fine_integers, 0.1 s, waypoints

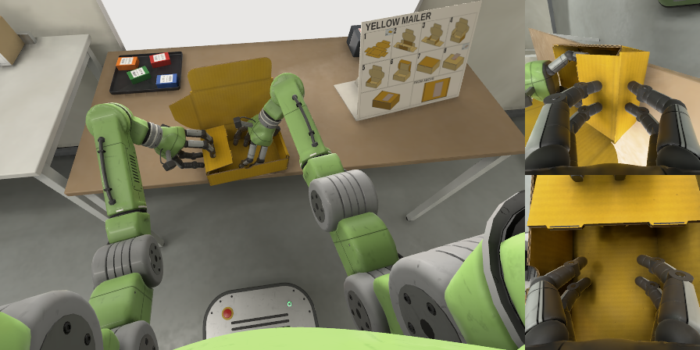R 553 -11 767, -6 48 -87, 99 11 0, 70, tips 18 -43 146, 18 43 146, -18 43 146, -18 -43 147. L 531 98 817, 8 -68 -73, -9 73 -68, 35, tips 19 28 145, 18 -23 144, -18 -23 144, -18 28 145. Base. Camera 94 -6 1425, 50 -7 -87, -13 -99 0
55315,-1116,76693,-18155,-20287,-4715,6980,1809,-4309,14618,1842,4271,14646,-1842,4313,14647,-1842,-4284,14666,53127,9811,81656,-1776,28803,-11319,3501,1870,2846,14500,1842,-2255,14380,-1842,-2307,14405,-1842,2770,14506,0,0,0

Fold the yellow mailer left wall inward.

55126,-947,75285,-18024,-20248,-4827,7023,1810,-4267,14618,1842,4245,14648,-1842,4962,14727,-1842,-3681,14812,53336,9009,80588,-1755,29659,-9312,7138,1871,3888,14725,1842,-4808,14709,-1842,-4801,14722,-1842,4023,14725,-5,-15,-6
